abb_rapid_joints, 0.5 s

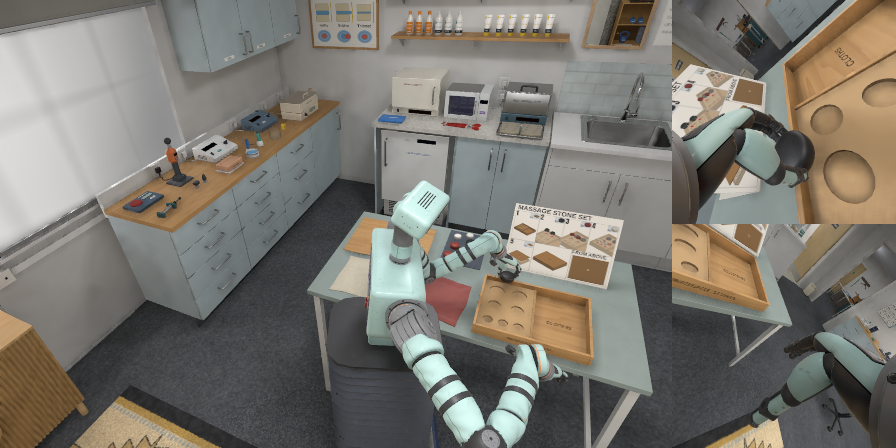R joints 44 74 -43 128 75 -75 66, 454 -214 188, 0 0 -100, 94 35 0, 81, tips 13 -10 103, 18 89 104, 3 90 105. L joints 21 16 18 104 49 -104 27, 510 373 91, -1 0 -100, -100 -5 1, 49, tips 13 -9 105, 18 -71 105, 3 -71 105. Torso joints 291. Base. Camera -28 -966 1296, -11 81 -57, 99 9 -6
T_ROB_R: MoveAbsJ [43.8,73.6,-42.6,127.6,74.7,-74.8,66.4], vmax, fine, tool0;
T_ROB_R: g_MoveTo 80.6;
T_ROB_R: Set_thumb [12.7,-10.4,103.3];
T_ROB_R: Set_index [17.8,89.0,104.3];
T_ROB_R: Set_middle [3.4,89.6,105.3];
T_ROB_L: MoveAbsJ [20.7,16.1,18.5,104.0,49.0,-104.5,27.1], vmax, fine, tool0;
T_ROB_L: g_MoveTo 49.4;
T_ROB_L: Set_thumb [12.8,-8.8,104.5];
T_ROB_L: Set_index [18.0,-70.9,105.2];
T_ROB_L: Set_middle [3.3,-70.7,105.0];
Set_torso [291.0];
Set_base [0.0,0.0,0.0];

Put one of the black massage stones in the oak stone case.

T_ROB_R: MoveAbsJ [44.0,73.7,-42.6,127.8,74.8,-75.1,66.7], vmax, fine, tool0;
T_ROB_R: Set_thumb [12.6,-10.3,103.3];
T_ROB_L: MoveAbsJ [24.9,11.8,8.9,96.7,34.0,-95.9,35.7], vmax, fine, tool0;
T_ROB_L: g_MoveTo 34.5;
T_ROB_L: Set_thumb [13.7,-26.0,102.4];
T_ROB_L: Set_index [17.0,-59.5,104.3];
T_ROB_L: Set_middle [3.5,-64.9,104.2];
Set_base [0.2,0.0,0.0];
